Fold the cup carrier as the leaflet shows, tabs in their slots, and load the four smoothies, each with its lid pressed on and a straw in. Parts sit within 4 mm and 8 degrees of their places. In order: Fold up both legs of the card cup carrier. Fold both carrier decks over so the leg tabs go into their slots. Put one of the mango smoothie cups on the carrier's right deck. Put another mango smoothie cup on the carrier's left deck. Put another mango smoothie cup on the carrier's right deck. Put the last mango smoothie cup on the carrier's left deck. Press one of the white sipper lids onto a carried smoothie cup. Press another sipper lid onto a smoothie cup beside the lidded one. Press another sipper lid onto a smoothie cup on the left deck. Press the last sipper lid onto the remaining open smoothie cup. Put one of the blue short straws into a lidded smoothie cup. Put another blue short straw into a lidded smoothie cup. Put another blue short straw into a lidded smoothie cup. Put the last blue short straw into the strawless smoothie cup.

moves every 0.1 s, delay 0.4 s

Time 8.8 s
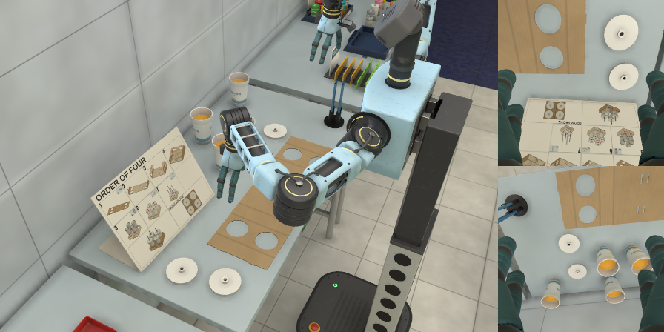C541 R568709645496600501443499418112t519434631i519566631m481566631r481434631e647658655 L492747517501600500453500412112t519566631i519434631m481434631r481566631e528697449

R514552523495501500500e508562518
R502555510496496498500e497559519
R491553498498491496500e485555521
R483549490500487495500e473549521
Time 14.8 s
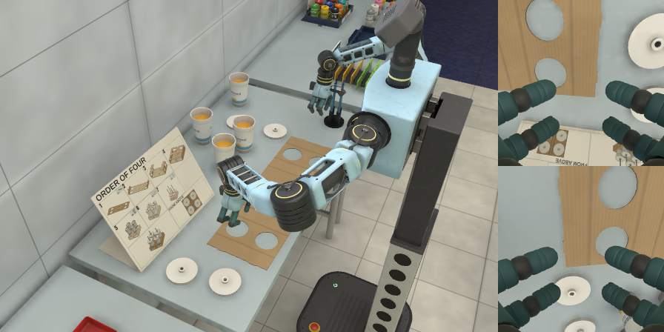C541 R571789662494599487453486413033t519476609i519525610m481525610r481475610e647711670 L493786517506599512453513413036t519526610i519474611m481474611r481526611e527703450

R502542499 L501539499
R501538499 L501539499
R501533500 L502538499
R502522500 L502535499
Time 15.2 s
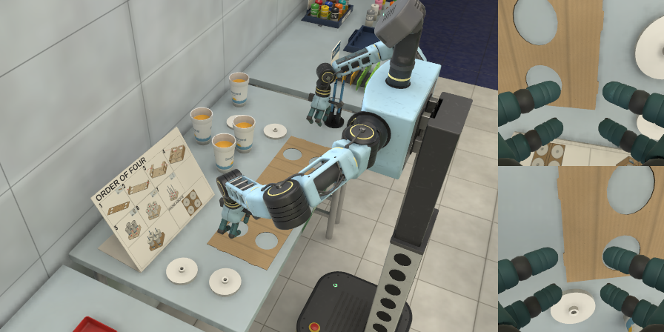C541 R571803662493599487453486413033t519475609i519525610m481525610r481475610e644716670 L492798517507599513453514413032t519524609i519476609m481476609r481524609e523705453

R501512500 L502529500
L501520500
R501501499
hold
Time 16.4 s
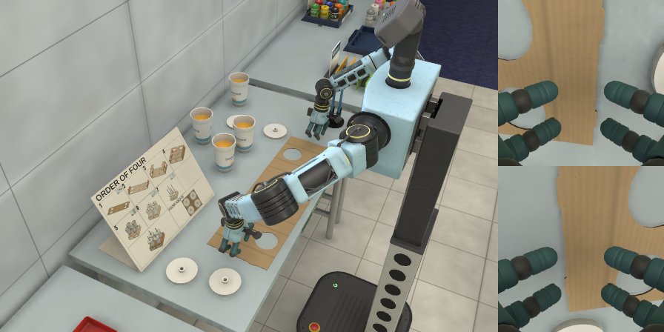C541 R571819662493599488453486413034t519475610i519525610m481525610r481475610e639722669 L493819517506599513453514413034t519525610i519475609m481475609r481525609e517712462

R501517498 L502517500502500500500
R500512498 L502513500
R500509497 L502509501
R499507497 L502506502500500500500
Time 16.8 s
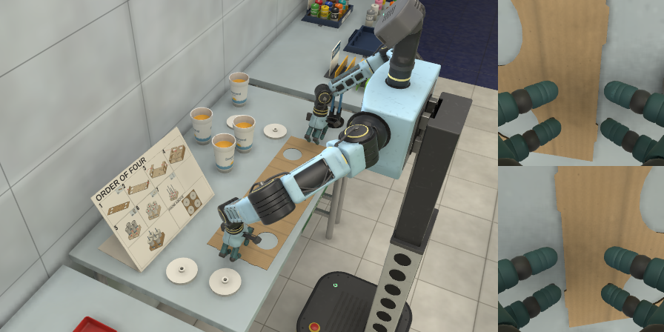C541 R571826662493599486453484413034t519475610i519525610m481525610r481475610e637726669 L493826517507599514454516413034t519525610i519475609m481475609r481525609e516715465

R499504496 L503504504
R498502495 L504502505
R498500493 L504501506
R497500493 L504501505
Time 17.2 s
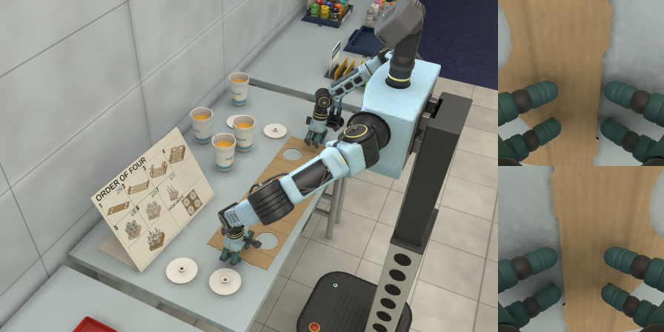C541 R570830661492598485454483413034t519475610i519525610m481525610r481475610e635728668 L493830518507599515453517413034t519525610i519475609m481475609r481525609e515717467

R498500494 L504500505
R498500495
R498500495501500499500 L504500504499500501500
R498500495502500499500 L503500504498500501500
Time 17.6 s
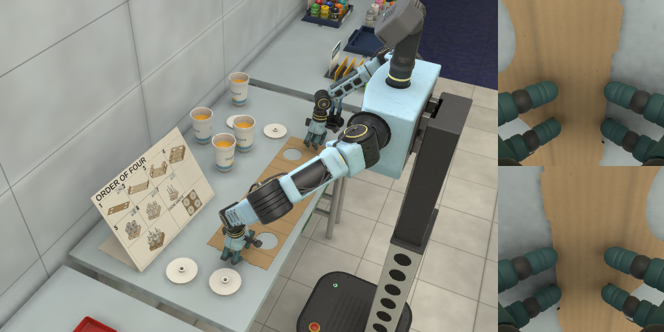C541 R570831660492599485453483413034t519475609i519525610m481525610r481475610e635729667 L494831519508599515454517413034t519525609i519475609m481475609r481525609e515718468

R498500495502500499500 L503500504498500501500
R498500496r500501499
Ri500499500m500499500 Lt500499499
Li500501500m500501500
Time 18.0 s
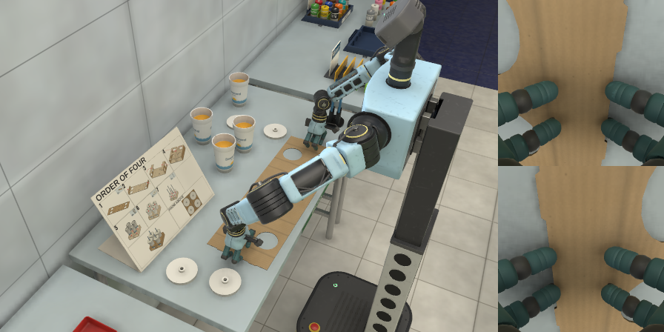C541 R570830659492599486453484413035t519474610i519525610m481525610r481474610e634729667 L494830519507599514453515413035t519526610i519475609m481475609r481526610e514718468

Lt500499500
Rr500501499
R498500496500500500500 L503500503500500500500
R498499494501500499500 L504500504499500501500
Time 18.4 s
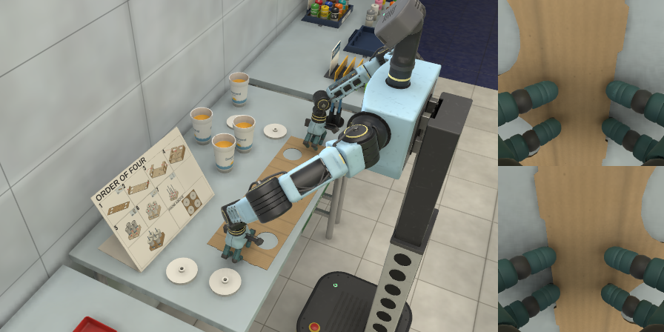C541 R569830659493599488453486413035t519474611i519524610m481524610r481474611e634729667 L494830520506599512453513413035t519526611i519476609m481476609r481526611e514718469

R497499493503500498500 L504500506497500502500
R497499492506499497500 L505499506494500503500
R497498492508499496500 L504498506492500504500e497504508
R497497493510499495500 L504497506490501505500
R497495493511500495500 L503496506490501506500
R497495493511500494500 L503495506489501506500
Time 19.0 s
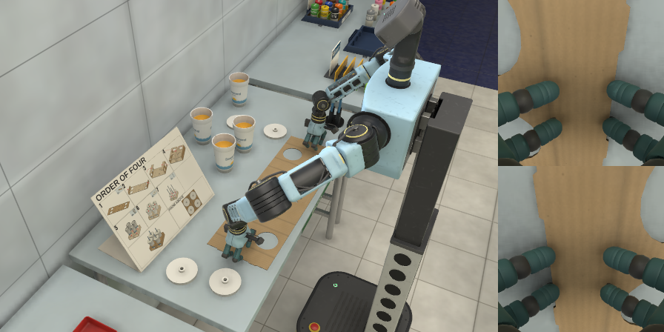C541 R569830659495599490452489413035t519473611i519524610m481524610r481473611e634730667 L494830520505599510453511412035t519527612i519476609m481476609r481527611e514717469

R496494493511500494500 L503494507489500507500
R496494493510500495500 L504493507490500506500e496505512
R496493492509500496500 L504493508491500506500e497505510
R496492491507500497500 L504492509493500504500e498505508
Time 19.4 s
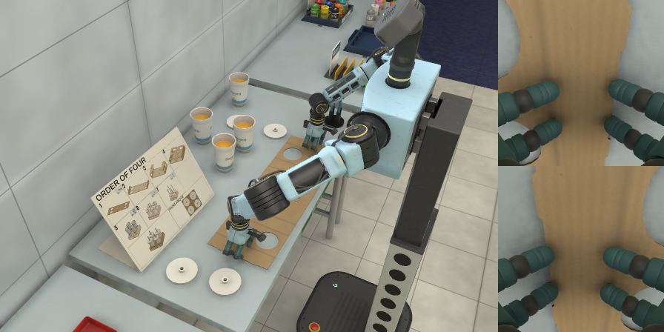C541 R569829658501600501453501412036t519472612i519524610m481524610r481472612e632730667 L495830520500600499453499412036t519529613i519476609m481476609r481529613e513718471

R495491490505499498500 L505491509
R494490489501499499500 L506490510499500501500
R494489488498500501500 L507489512503501499500
R493489486493500503500 L507488513507501497500
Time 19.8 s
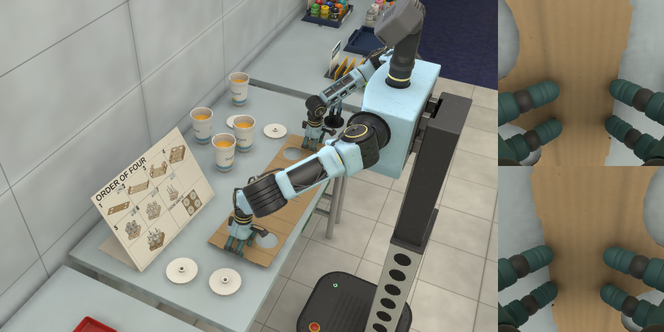C541 R569828658507599512453514413037t519471613i519524610m481524610r481471613e629732667 L495828520493599488453486413037t519529613i519476609m481476609r481529613e512719474

R493489486491500505500 L508488514510500495500
R493490487489500506500 L507489513511500494500
R493492487489499507500 L507492513511500494500
R494495488491500505500 L506495511509500496500
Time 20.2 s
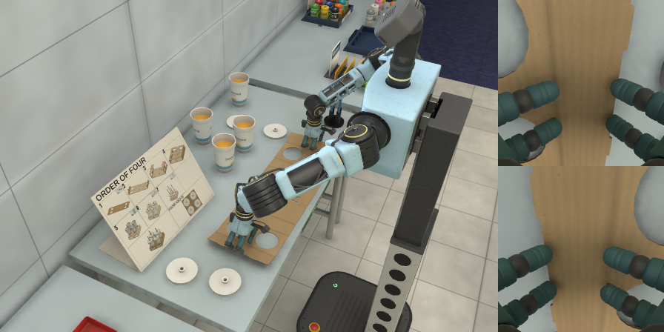C541 R569825657508599514453516413038t519471613i519524610m481524610r481471613e628731667 L495825521493599486453484413038t519530614i519476609m481476609r481530614e512719474

hold
R496502493496500502500
hold
L503505505502500499500
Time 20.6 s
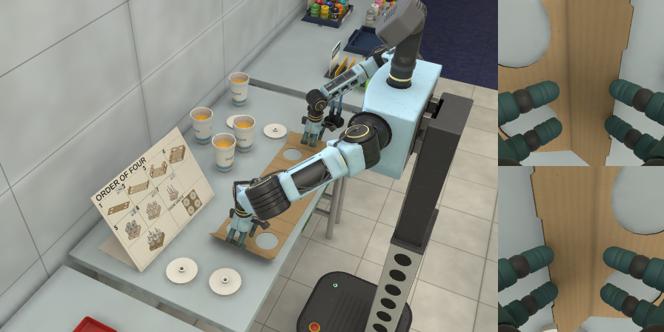C541 R567821655502600504453505412036t519472612i519524610m481524610r481472612e630729668 L497821524498600496453495412037t519529613i519476609m481476609r481529613e513717470

hold
hold
R500503498493500503500r500501500 L502502502507500496500r500499499
R502501502488500506500r500501500 L500501499512500493500t500499500r500499500
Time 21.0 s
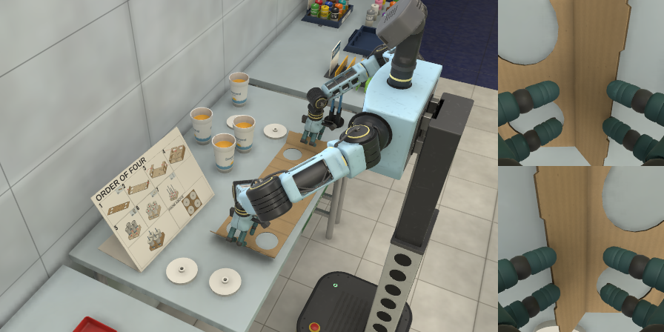C541 R567820654500600501452502412034t519474610i519524610m481524610r481474610e631728668 L497820525499600498453498412035t519527611i519476609m481476609r481527611e514716469

R505504508483500509500t500499501i500501501m500501501r500499501 L497504492517500491500t500501500i500499500m500499500r500501500
R508509514481499510500t500498502i500502502m500502502r500498502 L493509486519500491500t500502502i500498501m500498501r500502502
R510515518484500509500 L491515482516500493500
R510518521490500507500r500499501 L488518480512500495500t500501500i500497502m500497502r500501500
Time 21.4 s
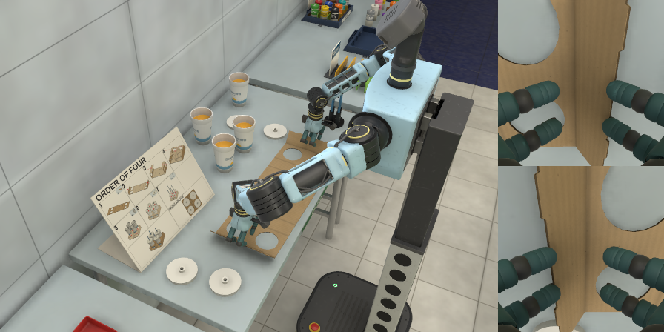C541 R567819654499600499452499412034t519474610i519524610m481524610r481474610e632728668 L497820525501600501453501412035t519527611i519476609m481476609r481527611e514716469

R508521513496501504500i500501501m500501501 L493520486506500498500t500499499r500499499
R504522504501500500500i500501500m500501500e490507498 L499522495500500501500r500499499
R498518493507500496500e484509498 L505518506493500504500
R493513487512500493500 L508513513488500507500e487504523
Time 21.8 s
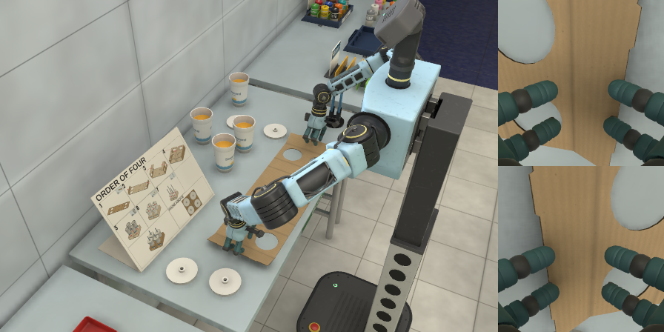C541 R568823657491598481454478414037t519473612i519526611m481526611r481473612e637726669 L495823521510598518454521414038t519528613i519475610m481475610r481528612e517716463

R493507485517500491500 L508507514483500509500
R494503487520500490500 L507503512480500511500
R495499490522500489500 L506499509478500512500
R496495491523500489500 L504495508477500513500
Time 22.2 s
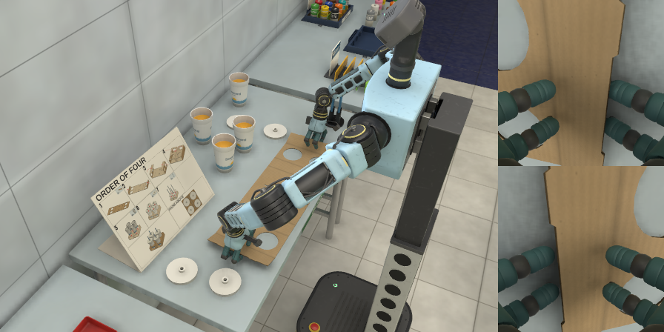C541 R569829658491598482454479414038t519472612i519527612m481527612r481473612e636728668 L495829520510598518454520414038t519527611i519473611m481473611r481527611e517719465

R495493491524500488500 L504493509477500514500e490510533
R494493490525500488500 L505492511476500514500e491514538
R493493488526500487500t500501499r500501499 L507493514476500515500
R493495486525500487500i500501501m500502501 L508494517477500513500e496520545
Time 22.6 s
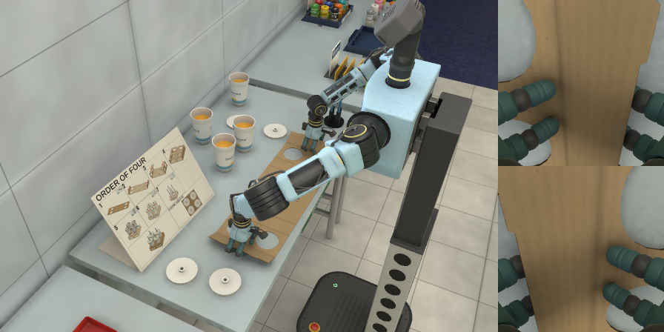C541 R568830655502600501453502412038t519472612i519527611m481526611r481472612e629731667 L496830523500600497452497412038t519527612i519473611m481473611r481527611e513720472

R495498490524500487500 L511495521486500508500e500520533
R497501494522500489500i500502501 L514496525496500502500
R499501497516500492500m500504502 L515499525508500496500
R500501498510500495500i500505502 L515501525515500492500
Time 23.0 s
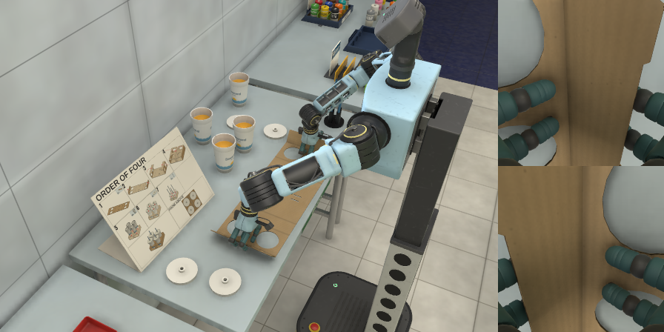C541 R566828653515595527455530416038t519472612i519526611m481526611r481472612e620735664 L497828525485595473455469416038t519527612i519473611m481473611r481528612e510723483

Rm500506503 L514503522520500489500
Ri500506503 L513503520522500488500t500499499
Ri500507503m500507504r500502498 L510505517523500487500
R501501498500500500500i500508504 L509506514523500487500r500498498
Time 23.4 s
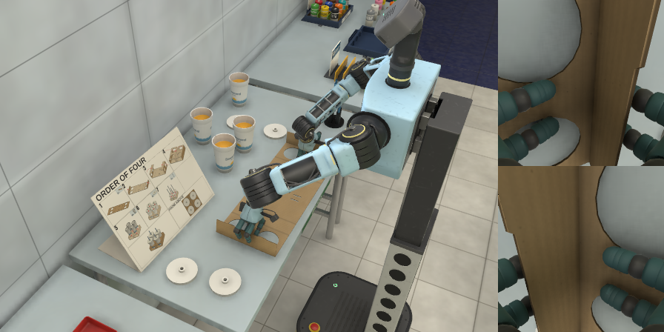C541 R566828652524586545459551425036t519472612i519524610m481524610r481472612e610740658 L501827532483594469456465417039t519528612i519473611m481473611r481528612e510727490

R499500496496500502500m500508504 L507506511523500488500
R497498492491500504500t500501499i500508504m500508504 L504504507521500489500
R494498486487500506500i500508504m500508504 L502502504516500492500
R491498480485500507500i500508503 Lt500501501
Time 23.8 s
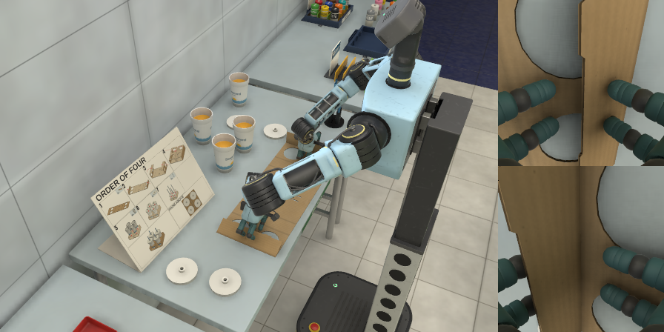C541 R566827652525584547460554426036t519472612i519524610m481525610r481472612e609741657 L504829538495599491453490412038t519527612i519473611m481473611r481528612e511727484

R489500477483500508500m500506502 Lr500501501
R488502476480500510500i500503501m500503501 Lt500502502r500502502
R489503478478500511500i500499499m500499499r500501499
R490504480477499512500t500501500i500498499m500498499r500501500
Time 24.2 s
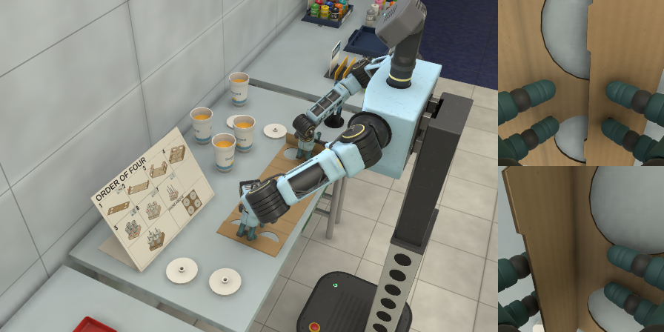C541 R564827650521590539457545421040t519473612i519529613m481529613r481473612e611740659 L506829541506599510453512412037t519526610i519473611m481473611r481526610e513727477

R492505483477500512500 Lt500503503r500503503
R493507486477500513500
R495506490478500512500
R496504494480500511500 Lt500503503r500503503
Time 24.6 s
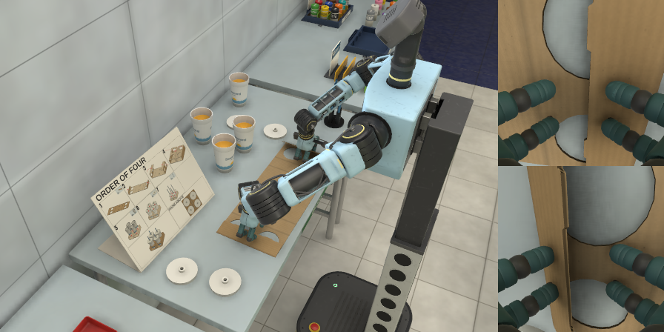C541 R561828643511597520454523414041t519473611i519530614m481530614r481473612e615739661 L506829541507599512453514413037t519526610i519473611m481473611r481526610e514726476

R498503496485500509500i500499499m500499499r500501500
R498504497 Lt500503503
hold
Ri500499499m500499499 Lr500502502
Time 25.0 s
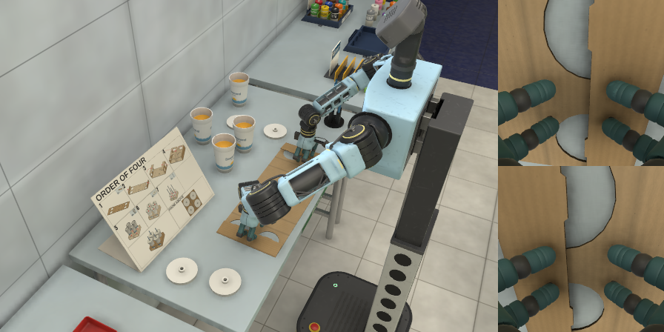C541 R558829638499600497453497412039t519473611i519528613m481528613r481473611e621738663 L506828541507599512453514413038t519527611i519473611m481473611r481526611e514726476

hold
R498504497 L500506500
R500498501500500499500 L498500497500500500500
R503492506502500498500 L495493492498500501500
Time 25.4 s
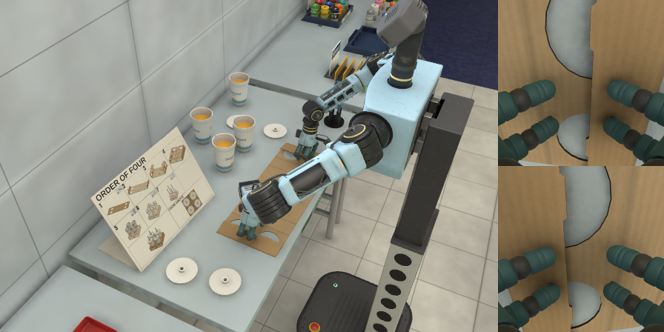C541 R558828638493599488453486413037t519474610i519527612m481527612r481474611e625736664 L506828541506599512453514413038t519528612i519473611m481473611r481527612e514726476

R507489514506500497500r500500501 L491490484495500503500t500502502
R511489519508500496500 L490490479493500504500
R511493516507500497500 L493493482494500504500i500501500m500501500r500499500
Rt500499500 Lt500499499
Rt500500499r500501499 Lr500499499
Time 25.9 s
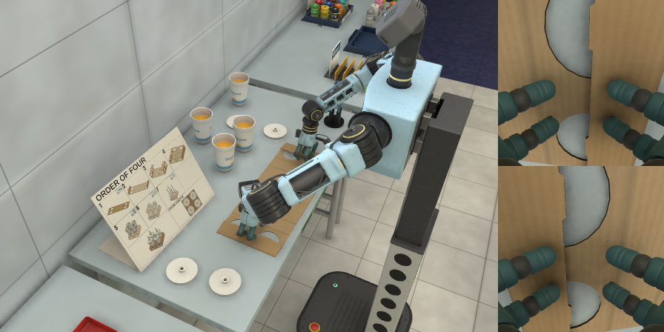C541 R558828638494599488453486413037t519474611i519527612m481527612r481474611e625736664 L505828541506599511453513413039t519528613i519473611m481473611r481528613e514726475

Lr500499499
L500500499
R501500500
hold
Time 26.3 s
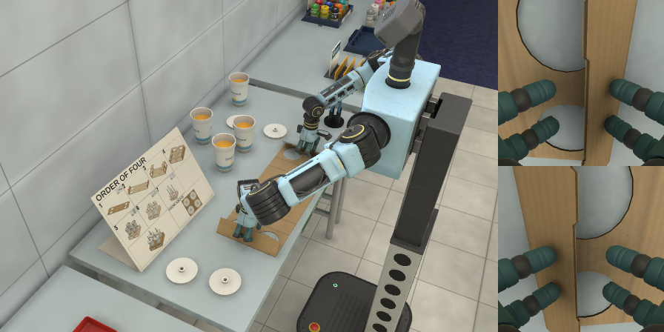C541 R561825643497600494453494412037t519474611i519527612m481527612r481474611e627734666 L503825535502600505453506412040t519529614i519473611m481473611r481529613e514724473

hold
hold
R505505508503500498500e497498501 L496505491498500501500e498498502
R510510516505500497500 L492509483495500503500
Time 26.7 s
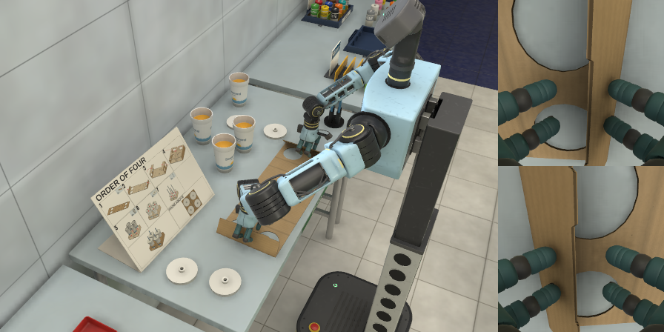C541 R561825644497600495453494412037t519474610i519527612m481527612r481474610e627733666 L502825535502600504453505412038t519528613i519474611m481474611r481528612e514724473

R513513523 L488513476
R514514524 L488513476t500499499i500499500m500499500r500499499
R511510518t500499501r500499501 L491510481
R507505510501500500500i500501500m500501500r500498501
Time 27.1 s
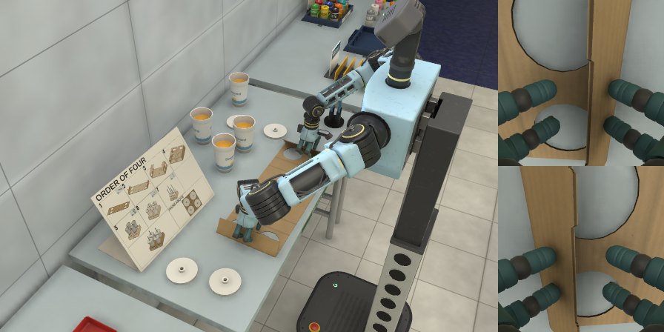C541 R561825644498600496453495412037t519474610i519527612m481527612r481474610e627733666 L502825534502600504453505412038t519528613i519474611m481474611r481528612e514724473

R503502504
hold
hold
hold
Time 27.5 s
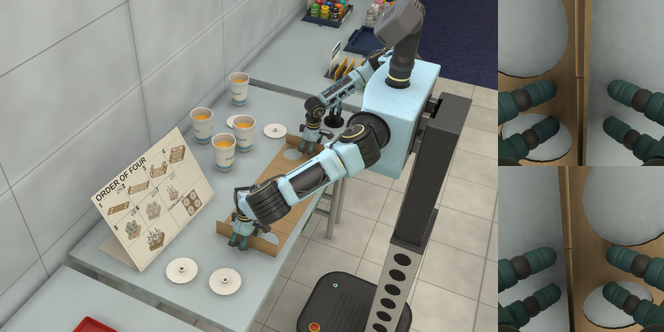C541 R565829651500600499453499412037t519474610i519527612m481527612r481474610e628733666 L498829528500600500453500412038t519527612i519473611m481473611r481527612e514724472

hold
hold
hold
hold
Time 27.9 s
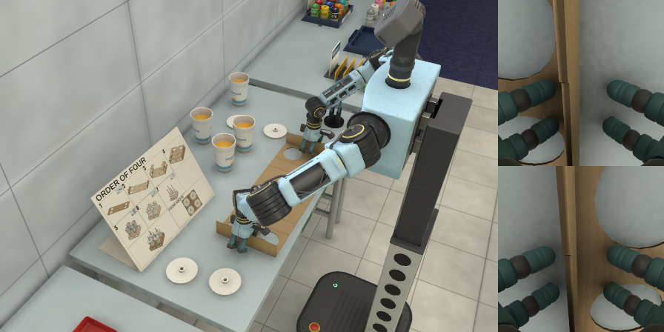C541 R566830652500600500453500412038t519473611i519527612m481527612r481473611e628733666 L498830526500600500453500412038t519527612i519473611m481473611r481527611e514724472

Rt500503498i500497498m500497498r500503498 Lt500497498i500503498m500503498r500497498
hold
Rt500503498i500497498m500497498r500503498 Li500503498m500503498
Rt500503499i500497499m500497499r500504499 Lt500497499i500504499m500504499r500497499
Rt500505499i500497499m500497499r500505499 Lt500496499i500504499m500504499r500496499
Rt500505500i500496500m500496500r500505500 Lt500494500i500505500m500505500r500494500
Rt500505500i500495500m500495500r500505500 Lt500495500i500505500m500505500r500495500
Rt500505500i500495500m500495500r500505500 Lt500495500i500505500m500505500r500495500
Rt500505500i500495500m500495500r500505500 Lt500495500i500505500m500505500r500495500
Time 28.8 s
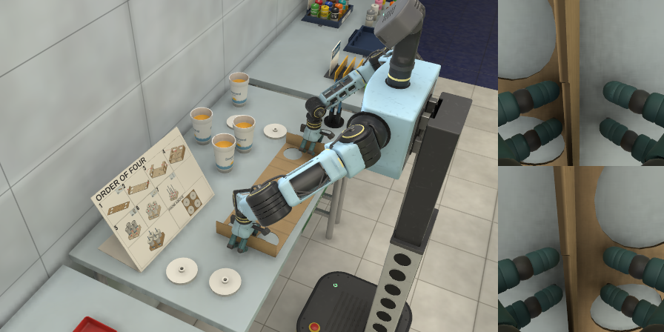C541 R566830652500600500453500412031t519477609i519524610m481524610r481477609e628733666 L498830527500600500453500412030t519523610i519477609m481477609r481524609e514724472

Rt500505500i500495500m500495500r500505500 Lt500495500i500505500m500505500r500495500
Rt500505500i500495500m500495500r500505500 Lt500495500i500505500m500505500r500495500
Rt500505500i500495500m500495500r500505500 Lt500495500i500505500m500505500r500495500
Rt500505500i500495500m500495500r500505500 Lt500495500i500505500m500505500r500495500
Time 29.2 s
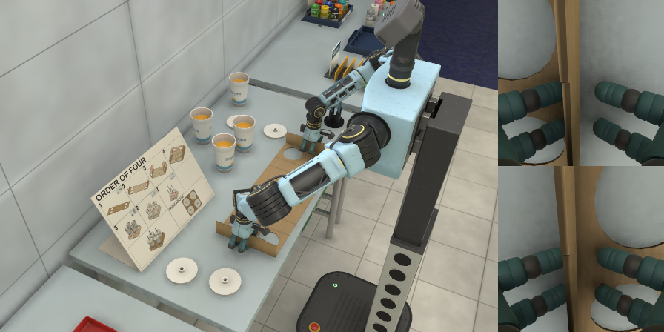C541 R566830652500600500453500412019t519484609i519519609m481519609r481483609e628733666 L498830527500600500453500412018t519517609i519482609m481482609r481518609e514724472

Rt500505500i500495500m500495500r500505500 Lt500495500i500505500m500505500r500495500
Rt500505500i500495500m500495500r500505500 Lt500495500i500505500m500505500r500495500
Rt500499500i500495500m500495500r500505500 Lt500500499i500505500m500505500r500495500
Ri500495500m500495500r500499500 Lt500498498i500502498m500502498r500497498
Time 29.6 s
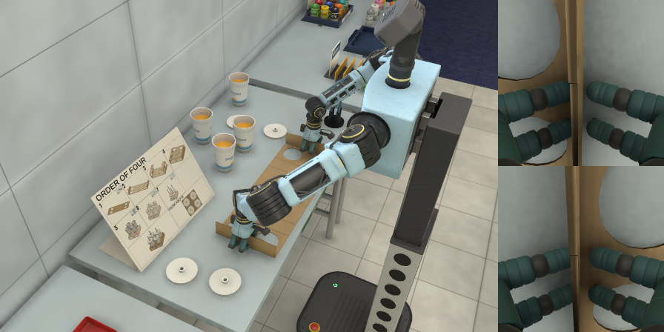C541 R566830652500600500453500412008t519489609i519513609m481513609r481488609e628733666 L498830527500600500453500412007t519511609i519488609m481488609r481512609e514724472

Rt500503498i500497497m500497497r500503497 Lt500494495i500508493m500508493r500492493
R501500500t500509494i500491492m500492492r500510491 Lt500489492i500513488m500513488r500486487
Rt500512491i500487487m500487487r500516486 Lt500489491i500515487m500514487r500485486
R501495501501500499500t500511491i500486487m500486487r500516486 L502495501499500500500i500514488
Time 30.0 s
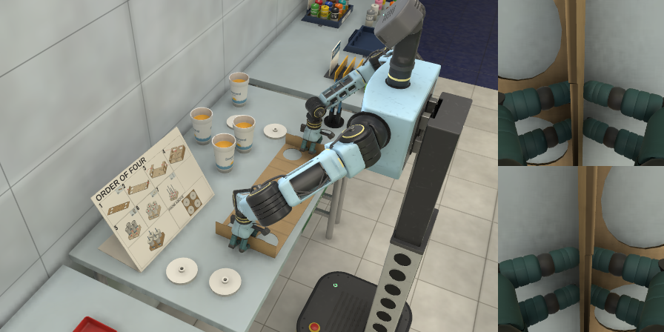C541 R566830652500600500453500412001t519492610i519508610m481508610r481492610e628733666 L498830526500600500453500412000t519508610i519492610m481492610r481508610e514724472

R501487502503500499500t500510492m500487488r500514488 L504487503498500501500r500487488
R500476500505500497500 L506476506495500502500t500491493
R499465496508500496500 L506466509492500504500
R495456490511500494500 L509456513489500506500
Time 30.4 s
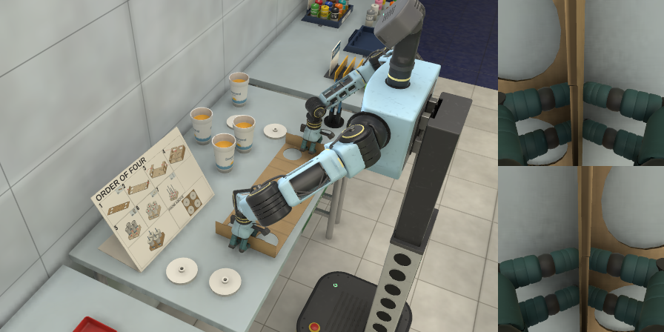C541 R566830652500600500453500412000t519494608i519507608m481507608r481494608e628733666 L498830526500600500453500412000t519506608i519493608m481493608r481506608e514724472

R491448482514500493500 L511449519487500507500
R486444474516500492500 L515444526484500508500
R482443466518500491500 L518443534482500509500e481490543
R479448461518500491500 L521448539482500510500
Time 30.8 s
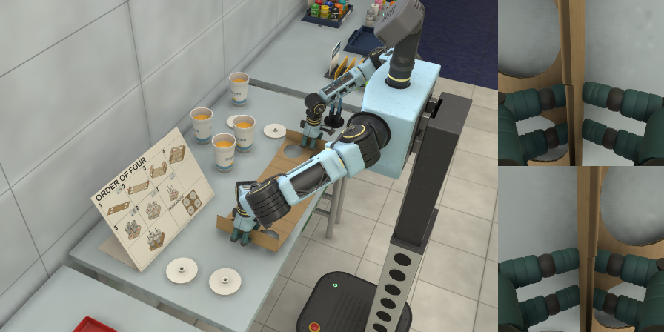C541 R566823652503600505453506412000t519494608i519507608m481507608r481494608e629731667 L499823528497600494453494412000t519506608i519493608m481494608r481506608e514722471

R479456459516500491500 L522456540484500509500
R481468464513500493500 L520468535486500507500
R486480472511500494500 L516480528489500506500
R491492481510500495500 L511492518490500505500
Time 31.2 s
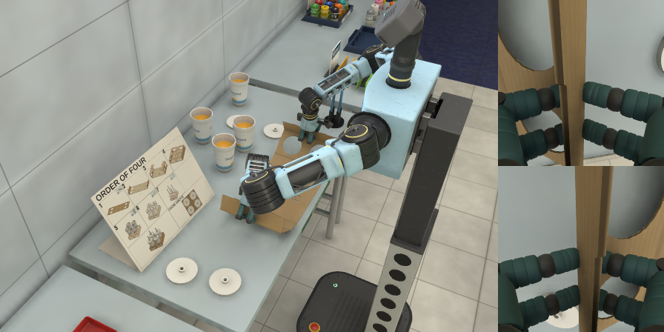C541 R562806645512597522454525415000t519494608i519507608m481507608r481494608e622730667 L503806535489597478454475415000t519506608i519493608m481494608r481506608e511718477

R496502489509500495500 L506503510491500505500
R499512496509500496500 L503512504492500505500
R501520499507500496500 L501521500493500504500
R500523498506500497500e487507489 L502523501494500503500
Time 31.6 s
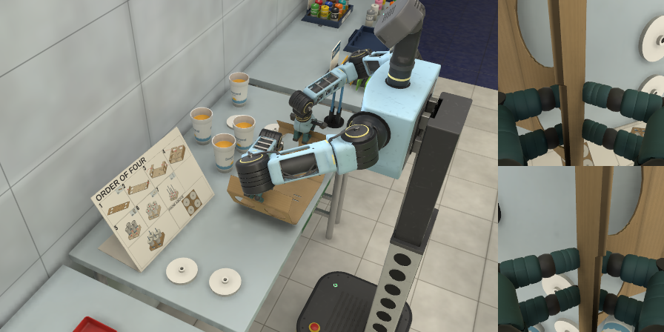C541 R557796636519592535457540419000t519494608i519507608m481507608r481494607e607733662 L508796545481591464457460419000t519506608i519493608m481493608r481506608e506717493

R497521493505500498500 L505521506496500503500
R495516489 L507516510497500502500
R495510489502500499500 L507511510
R500507498t500509494r500513489 L502508501
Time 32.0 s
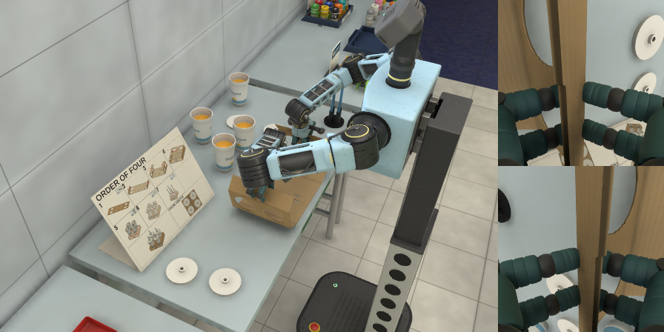C541 R556799635523587544459550423000t519494608i519507608m481507608r481494607e601735658 L509799546477587456459450423000t519506608i519493608m481493608r481506607e506720501

R508507513500500500500 L494508486
R515511526501500500500 L487511473t500491494i500514487r500487490
R519516534503500498500 L482516465
R520521535506500497500 L482521464499500500500e499498476
